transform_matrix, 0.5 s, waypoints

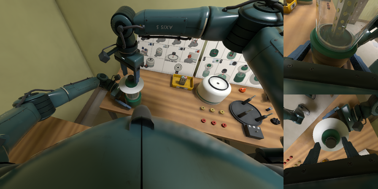R 433 47 214, 0 0 -100, 67 74 0, 60. L 434 48 26, -38 -84 -37, -91 41 0, 103. Base. Head 0 55. Camera 102 0 551, 57 0 -82, 0 -100 0
right matrix: -0.740 0.672 0.002 0.433 0.672 0.740 0.002 0.047 0.000 0.002 -1.000 0.214; gripper: 0.060
left matrix: -0.151 -0.911 -0.383 0.434 -0.342 0.412 -0.845 0.048 0.928 0.003 -0.374 0.026; gripper: 0.103
base: 0.000 0.000 0.000
head: -0.001 0.959

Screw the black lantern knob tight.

right matrix: -0.733 0.680 0.001 0.433 0.680 0.733 -0.001 0.047 -0.001 0.000 -1.000 0.228
left matrix: -0.153 -0.911 -0.383 0.436 -0.344 0.412 -0.844 0.050 0.927 0.003 -0.376 0.028; gripper: 0.110
